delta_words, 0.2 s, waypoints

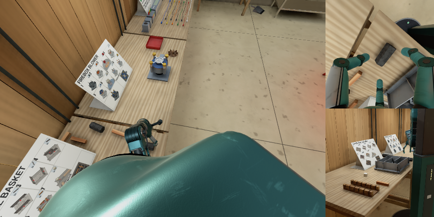R -94 748 263, 3 100 1, -12 1 -99, 95, tips 0 -37 152, 57 33 152, -57 33 152. Base. Camera 853, 0 86 52, 100 0 0

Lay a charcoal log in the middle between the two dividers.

R right 5 down 18 away 7 cw 2 tipleft 1 close 1t500500500i501500500m499500500 B500500500
